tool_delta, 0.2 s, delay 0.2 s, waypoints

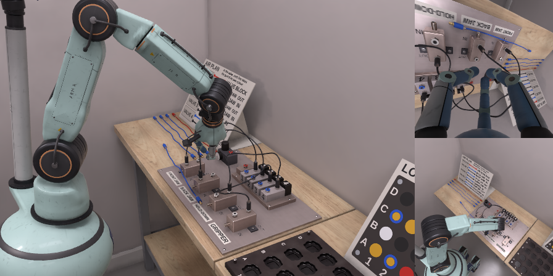R -8 594 1126, -9 88 46, -17 -47 87, 14, tips 0 -19 147, 10 8 149, -10 8 149. Camera 755, -1 44 90, 100 2 0

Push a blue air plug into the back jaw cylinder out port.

R508491499509501497508t500500499i507501498m494501498
